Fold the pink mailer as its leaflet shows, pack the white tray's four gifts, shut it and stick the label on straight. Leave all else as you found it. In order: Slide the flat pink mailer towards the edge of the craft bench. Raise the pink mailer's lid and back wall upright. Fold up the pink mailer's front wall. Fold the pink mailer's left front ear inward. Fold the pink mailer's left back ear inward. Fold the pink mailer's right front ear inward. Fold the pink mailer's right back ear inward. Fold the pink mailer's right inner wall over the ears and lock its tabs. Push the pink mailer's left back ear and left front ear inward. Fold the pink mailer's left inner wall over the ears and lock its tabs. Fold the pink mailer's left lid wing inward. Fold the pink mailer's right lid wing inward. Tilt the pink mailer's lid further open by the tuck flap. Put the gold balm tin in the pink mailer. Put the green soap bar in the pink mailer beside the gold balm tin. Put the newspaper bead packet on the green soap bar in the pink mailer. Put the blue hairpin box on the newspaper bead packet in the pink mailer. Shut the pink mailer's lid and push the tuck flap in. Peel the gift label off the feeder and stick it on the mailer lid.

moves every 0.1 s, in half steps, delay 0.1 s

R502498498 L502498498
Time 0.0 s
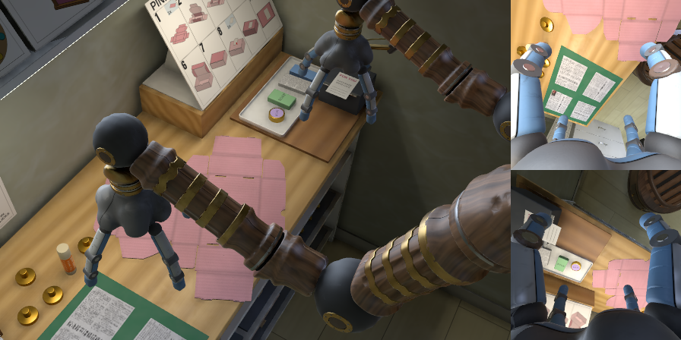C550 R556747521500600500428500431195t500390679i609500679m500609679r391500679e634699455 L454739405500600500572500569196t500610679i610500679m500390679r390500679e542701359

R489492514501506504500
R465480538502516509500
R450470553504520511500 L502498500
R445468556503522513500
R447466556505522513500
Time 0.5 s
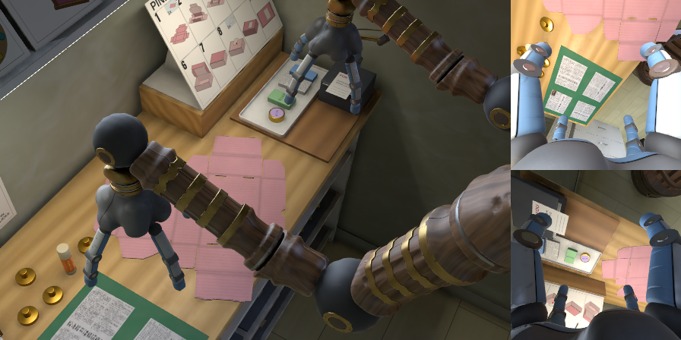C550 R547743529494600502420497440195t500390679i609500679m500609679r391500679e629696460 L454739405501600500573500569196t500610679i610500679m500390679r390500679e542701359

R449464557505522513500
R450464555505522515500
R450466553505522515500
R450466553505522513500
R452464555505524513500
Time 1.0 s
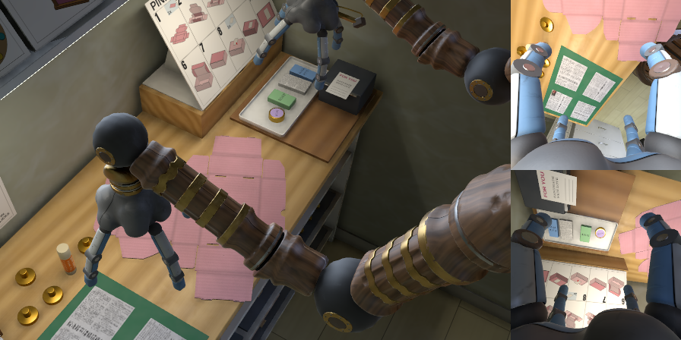C550 R532734545483598508410488458195t500390679i609500679m500609679r391500679e619687469 L454739405500600500573500569196t500610679i610500679m500390679r390500679e542701359

R452464555505524515500
R448466554505522515500
R461476541504516511500
R486488517
R502496502
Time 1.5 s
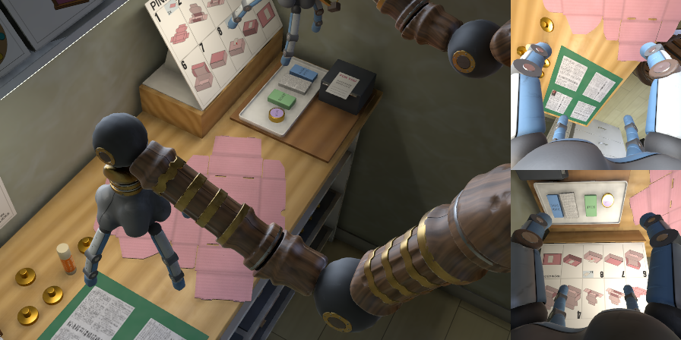C550 R519727559476596514405479475195t500390679i609500679m500609679r391500679e610677477 L454739405501600499573500569196t500610679i610500679m500390679r390500679e542701359

hold
R504498499502500500500
R502498498
R502502490
R500518461498496498500
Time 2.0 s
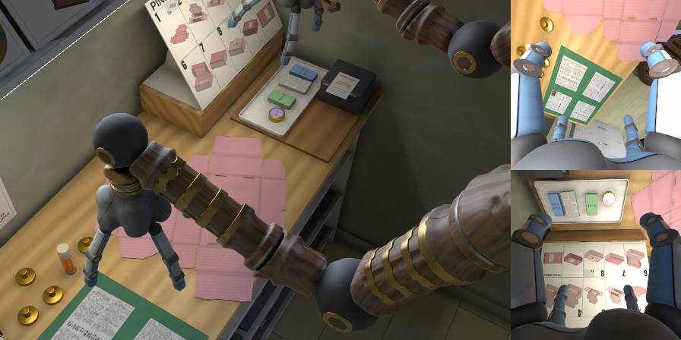C550 R519727558475596515405479475195t500390679i609500679m500609679r391500679e611678476 L454739405501600500573500569196t500610679i610500679m500390679r390500679e542701359

R498536430497494493500
R499542418498494491500
R499542416498492491500
R501542418495492493500
R501544418495494493500
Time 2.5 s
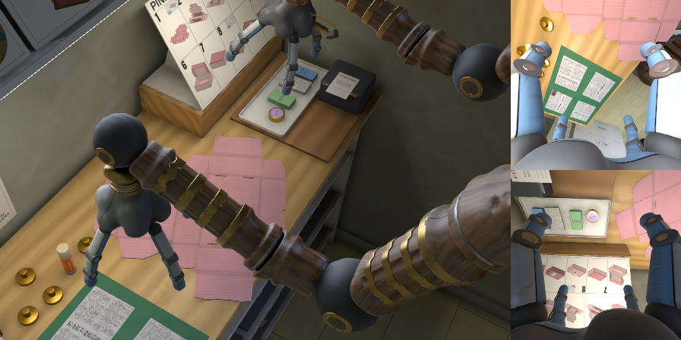C550 R518737539481597512406485470195t500390679i609500679m500609679r391500679e613684468 L454739405501600500573500569196t500610679i610500679m500390679r390500679e542701359

R503542419495494493500
R503542417496492491500
R504540415496492491500
R502540413495494493500
R504542415495494493500
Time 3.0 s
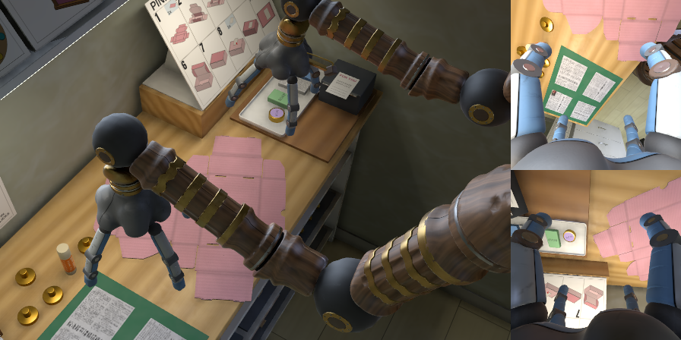C550 R519749516488599507407491464195t500390679i609500679m500609679r391500679e616691458 L454739405501600500573500569196t500610679i610500679m500390679r390500679e542701359

R501542416495492493500
R501542418495492493500
R499540420495494493500
R499540418496494491500
R499540418496492491500
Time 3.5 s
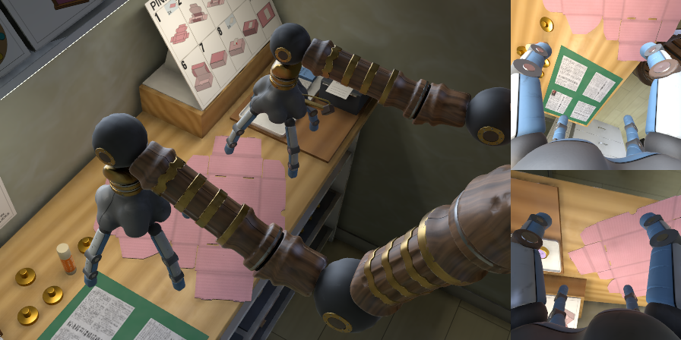C550 R518761493495600503409496459195t500390679i609500679m500609679r391500679e618695449 L454739405501600500573500569196t500610679i610500679m500390679r390500679e542701359

R499540420495492493500
R499536428495494495500
R500520459497496497500
R502506488
hold
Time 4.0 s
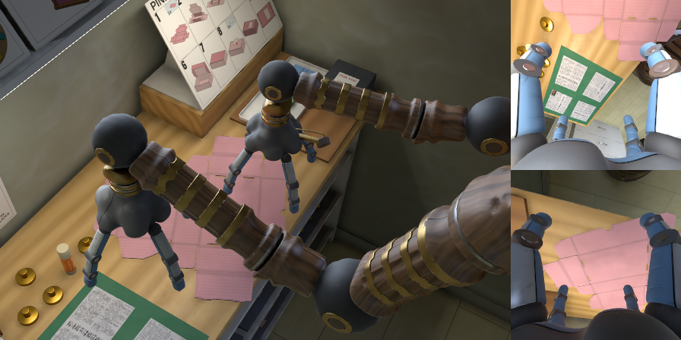C550 R517770476500600500411500454195t500390679i609500679m500609679r391500679e617695444 L454739405501600500573500569196t500610679i610500679m500390679r390500679e542701359

hold
hold
hold
R504496501
R506496501
hold
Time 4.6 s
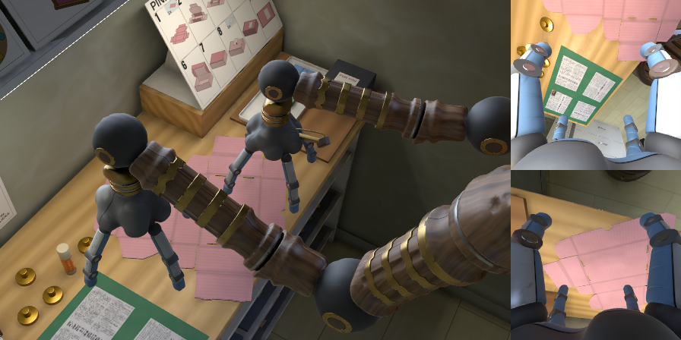C550 R517770476500600500411500454195t500390679i609500679m500609679r391500679e617696444 L454739405501600500573500569196t500610679i610500679m500390679r390500679e542701359

R504498499
hold
hold
B503499504
B511496514
B522491528
